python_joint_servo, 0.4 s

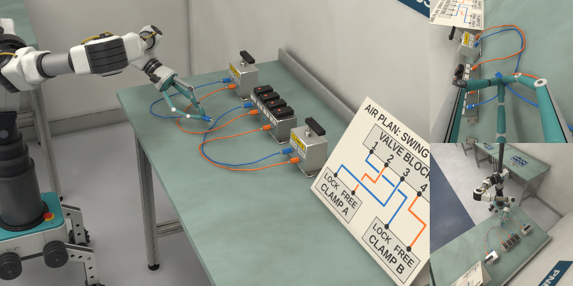R joints 131 48 -124 117 -128 103 119, 612 -393 936, 48 -72 -50, -28 41 -87, 1, tips 0 -5 198, 8 3 199, -6 3 199. Torso joints 221. Base. Camera 64 -1983 1947, 29 78 -56, 93 -36 -1
arm.servo_j([2.283, 0.840, -2.164, 2.047, -2.241, 1.799, 2.078])
arm.gripper.move(0.001)
arm.move_thumb(0.000, -0.005, 0.198)
arm.move_index(0.008, 0.003, 0.199)
arm.move_middle(-0.006, 0.003, 0.199)
torso.move(0.221)
base.move(0.000, 0.000, 0.000)

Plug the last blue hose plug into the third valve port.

arm.servo_j([2.488, 1.289, -2.260, 2.151, -2.432, 1.272, 1.472])
arm.gripper.move(0.000)
arm.move_thumb(0.000, -0.001, 0.197)
arm.move_index(0.000, 0.000, 0.196)
arm.move_middle(0.001, 0.000, 0.196)
